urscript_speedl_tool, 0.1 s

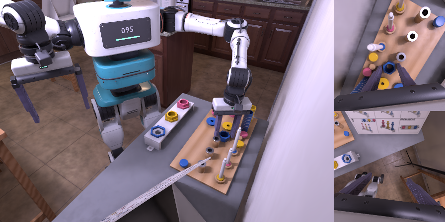R -308 379 478, 0 100 0, -89 0 -46, 128. L 231 592 593, 0 100 0, -100 0 -4, 54. Base. Camera 626, 0 62 78, 100 0 0

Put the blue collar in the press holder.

speedl(in_tool([0.000, 0.000, 0.000, 0.00, 0.00, 0.00]), a=5) # right
rq_move(0) # right
speedl(in_tool([0.000, 0.001, 0.004, 0.00, 0.00, 0.00]), a=5) # left
rq_move(227) # left
set_base([0.000, 0.000, 0.00])
